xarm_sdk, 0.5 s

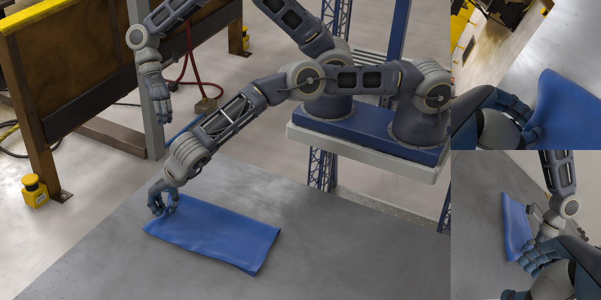R 563 -466 963, 5 7 -100, 60 79 9, 35, tips 13 15 104, 17 63 106, 4 64 105, -11 64 102. L 743 -335 815, 10 18 -98, -12 98 17, 10, tips 13 -31 102, 17 -52 104, 4 -55 104, -10 -53 102. Camera 1534 368 1779, -67 -44 -60, -53 85 -2
right.set_servo_cartesian([562.7, -465.7, 963.4, 175.0, 0.1, 142.6])
right.set_gripper_position(373)
right.move_thumb(12.6, 15.4, 104.2)
right.move_index(17.5, 63.2, 105.7)
right.move_middle(3.7, 63.6, 105.2)
right.move_ring(-10.6, 63.5, 102.3)
left.set_servo_cartesian([742.6, -334.6, 815.2, 170.2, 6.8, -174.0])
left.set_gripper_position(106)
left.move_thumb(13.2, -31.0, 102.1)
left.move_index(17.4, -52.4, 103.9)
left.move_middle(3.7, -54.8, 104.0)
left.move_ring(-10.5, -52.7, 102.3)

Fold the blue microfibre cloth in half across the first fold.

right.set_servo_cartesian([562.7, -465.6, 963.4, 175.0, 0.1, 142.6])
right.set_gripper_position(375)
right.move_thumb(12.8, 16.0, 104.5)
right.move_index(17.4, 63.0, 105.6)
right.move_middle(3.7, 63.1, 105.5)
right.move_ring(-10.6, 63.0, 102.2)
left.set_servo_cartesian([741.2, -329.0, 824.9, 170.1, 6.8, -174.0])
left.set_gripper_position(0)
left.move_thumb(13.2, -35.2, 101.3)
left.move_index(17.4, -49.2, 103.9)
left.move_middle(3.7, -51.8, 104.0)
left.move_ring(-10.4, -50.7, 102.3)
